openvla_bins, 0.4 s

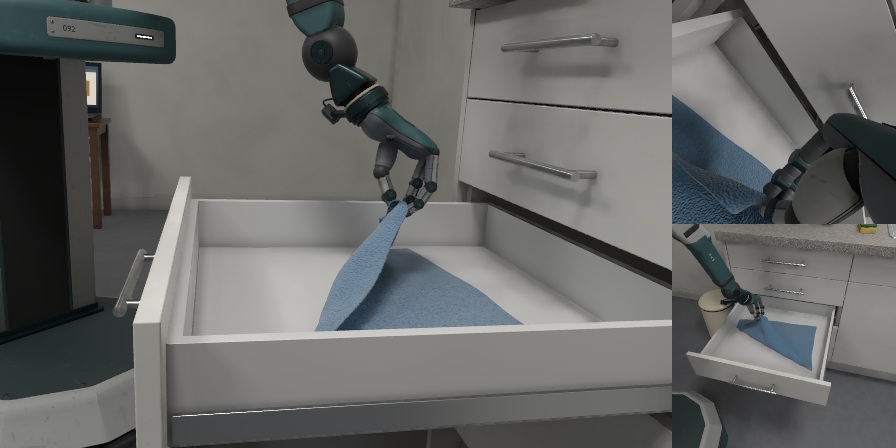R 99 -22 811, -2 100 -5, 100 2 7, 0, tips 14 29 123, 20 44 123, 5 44 124. Camera 738, 5 -97 -23

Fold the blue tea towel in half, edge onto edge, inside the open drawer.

146 127 139 118 106 124 0 128 128 128 128 128 128 128 128 128
